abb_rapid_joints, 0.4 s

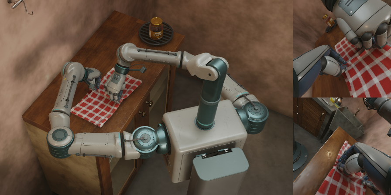R joints 89 -9 91 57 -30 -91 -44, 433 228 928, 0 0 -100, -67 74 0, 0, tips 15 41 122, 22 56 121, 7 53 125, -8 29 64, -17 31 56. L joints 105 81 73 103 -51 -66 -15, 523 312 931, -1 1 -100, -67 74 2, 0, tips 17 -42 123, 23 -57 122, 6 -52 124, -8 -29 64, -17 -31 56. Torso joints 772. Camera -656 421 2358, 59 -18 -79, -27 -96 1
T_ROB_R: MoveAbsJ [88.5,-8.7,91.2,57.3,-30.4,-90.8,-43.5], vmax, fine, tool0;
T_ROB_R: g_MoveTo 0.0;
T_ROB_R: Set_thumb [14.9,41.5,122.3];
T_ROB_R: Set_index [22.4,55.7,121.1];
T_ROB_R: Set_middle [6.6,53.4,124.6];
T_ROB_R: Set_ring [-7.8,28.6,64.3];
T_ROB_R: Set_little [-16.8,30.9,56.4];
T_ROB_L: MoveAbsJ [105.4,81.5,73.2,102.7,-51.3,-66.3,-15.1], vmax, fine, tool0;
T_ROB_L: g_MoveTo 0.0;
T_ROB_L: Set_thumb [17.3,-42.1,122.6];
T_ROB_L: Set_index [23.2,-56.7,121.7];
T_ROB_L: Set_middle [6.1,-51.7,123.6];
T_ROB_L: Set_ring [-7.9,-28.8,63.8];
T_ROB_L: Set_little [-16.8,-30.8,56.3];
Set_torso [771.8];

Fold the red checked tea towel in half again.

T_ROB_R: MoveAbsJ [90.1,-9.0,91.5,57.2,-29.0,-91.7,-42.4], vmax, fine, tool0;
T_ROB_R: g_MoveTo 0.5;
T_ROB_R: Set_thumb [18.7,68.9,108.0];
T_ROB_R: Set_index [21.4,48.5,118.6];
T_ROB_R: Set_middle [4.7,35.8,114.9];
T_ROB_R: Set_ring [-8.2,29.2,63.1];
T_ROB_R: Set_little [-15.8,31.0,57.2];
T_ROB_L: MoveAbsJ [106.8,81.5,73.7,102.5,-50.2,-68.5,-13.9], vmax, fine, tool0;
T_ROB_L: Set_thumb [19.2,-70.7,107.1];
T_ROB_L: Set_index [21.2,-47.1,118.7];
T_ROB_L: Set_middle [4.3,-36.1,114.8];
T_ROB_L: Set_ring [-8.7,-29.4,63.1];
T_ROB_L: Set_little [-16.3,-30.9,57.3];
